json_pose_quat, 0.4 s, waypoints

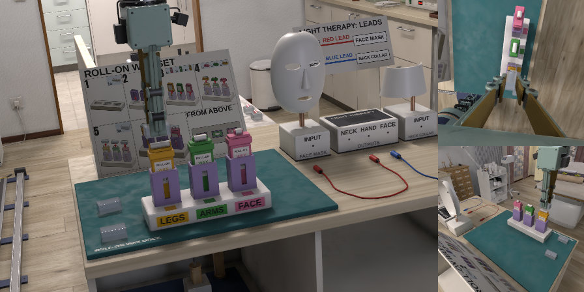R 621 -477 232, -2 1 -100, 0 -100 -1, 26. Camera 445 -1718 609, 22 92 -33, 96 -27 -8
{"arm": {"position": [0.621, -0.477, 0.232], "rotation": [0.003, -1.000, -0.002, 0.008], "gripper": 0.026}}

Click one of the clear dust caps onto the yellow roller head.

{"arm": {"position": [0.623, -0.478, 0.224], "rotation": [0.000, -1.000, 0.002, -0.002], "gripper": 0.016}}
